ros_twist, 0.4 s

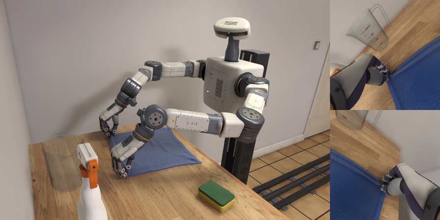R 716 49 22, -2 0 -100, 100 -7 -2, 0, tips 15 37 125, 22 53 126, 2 50 127, -13 47 122, -28 49 109. L 735 325 21, -2 0 -100, -100 8 2, 0, tips 15 -38 125, 23 -51 126, 4 -52 127, -13 -47 122, -28 -49 109. Camera 915 981 521, -41 -83 -38, -90 43 4

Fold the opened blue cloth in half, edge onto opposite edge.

right_twist: {linear: {x: -0.124, y: 0.014, z: 0.141}, angular: {x: -0.03, y: -0.35, z: 0.00}}
right_gripper: {position: 0.000}
right_thumb: {thumb_x: 0.000, thumb_y: 0.000, thumb_z: 0.000}
right_index: {index_x: 0.000, index_y: 0.000, index_z: 0.000}
right_middle: {middle_x: 0.000, middle_y: 0.000, middle_z: 0.000}
right_ring: {ring_x: 0.000, ring_y: 0.000, ring_z: 0.000}
right_little: {little_x: 0.000, little_y: 0.000, little_z: 0.000}
left_twist: {linear: {x: -0.120, y: 0.013, z: 0.134}, angular: {x: -0.03, y: -0.34, z: 0.01}}
left_gripper: {position: 0.000}
left_thumb: {thumb_x: 0.000, thumb_y: 0.000, thumb_z: 0.000}
left_index: {index_x: 0.000, index_y: 0.000, index_z: 0.000}
left_middle: {middle_x: 0.000, middle_y: 0.000, middle_z: 0.000}
left_ring: {ring_x: 0.000, ring_y: 0.000, ring_z: 0.000}
left_little: {little_x: 0.000, little_y: 0.000, little_z: 0.000}
